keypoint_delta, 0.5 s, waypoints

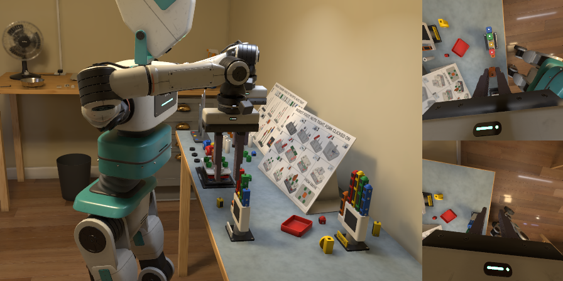R 61 435 1022, 0 100 0, -98 0 -19, 36. L 110 433 1286, 0 100 1, -98 0 -18, 20. Base. Camera 1553, 2 32 95, 100 -5 0

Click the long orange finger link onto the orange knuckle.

R501500500499501500499500501 L498608486520499500481499493 B500500500
